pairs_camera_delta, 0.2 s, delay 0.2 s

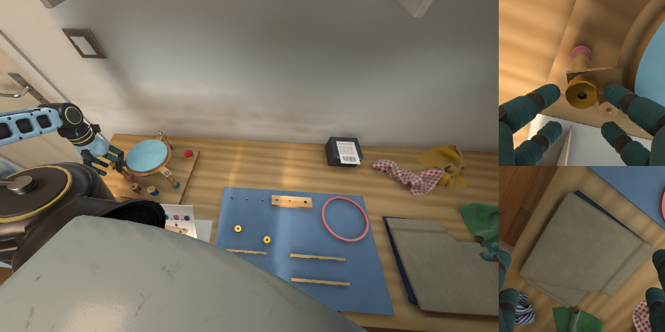R 542 225 362, 0 54 84, -52 -72 46, 112, tips 19 -66 131, 19 66 131, -19 66 131, -19 -66 131. L -487 3 668, 3 61 79, 97 -20 12, 35, tips 19 26 131, 19 -25 131, -19 -25 131, -19 25 131. Base. Head 29 57. Camera 709, 0 -54 -84

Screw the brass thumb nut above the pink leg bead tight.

R: position x=+0 y=+0 z=+0 rotation rx=+0.1 ry=+0.0 rz=+0.0 index index_x=+0 index_y=+0 index_z=+0 ring ring_x=+0 ring_y=+0 ring_z=+0 | L: position x=+6 y=-1 z=+2 rotation rx=-0.1 ry=-10.7 rz=-16.7 grip=-1 thumb thumb_x=+0 thumb_y=+0 thumb_z=+0 index index_x=+0 index_y=+0 index_z=+0 middle middle_x=+0 middle_y=+0 middle_z=+0 ring ring_x=+0 ring_y=+0 ring_z=+0 | base forward=+0 left=+0 turn_left=+0.0 | head pan=+0.0 tilt=-0.1
